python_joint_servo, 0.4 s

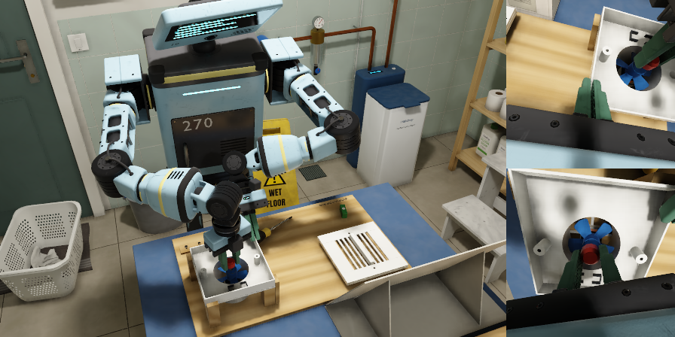R joints 90 12 -82 72 -102 92 -144, 528 -47 117, -1 0 -100, -39 92 0, 26. L joints 94 17 -105 117 -147 93 110, 453 38 115, 70 6 -71, 8 -100 0, 2. Torso joints 501. Base. Camera 1322 -148 988, -79 17 -59, 24 97 -3
right.servo_j([1.579, 0.213, -1.438, 1.253, -1.775, 1.603, -2.516])
right.gripper.move(0.026)
left.servo_j([1.648, 0.302, -1.840, 2.044, -2.564, 1.622, 1.924])
left.gripper.move(0.002)
torso.move(0.501)
base.move(0.000, 0.000, 0.000)

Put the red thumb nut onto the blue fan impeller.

right.servo_j([1.558, 0.208, -1.450, 1.241, -1.790, 1.577, -2.523])
right.gripper.move(0.001)
left.servo_j([1.648, 0.301, -1.840, 2.042, -2.563, 1.623, 1.924])
left.gripper.move(0.000)
